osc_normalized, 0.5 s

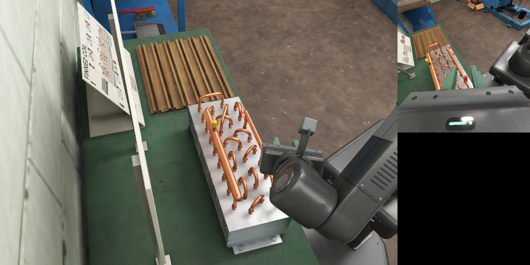R 372 -136 343, -60 -58 -55, -70 71 0, 30. Base. Camera 782 104 926, -37 -50 -78, -81 59 1

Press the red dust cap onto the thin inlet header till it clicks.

[0.010, 0.011, 0.025, 0.000, 0.000, 0.000, 0.45, 0.000, 0.000, 0.000]
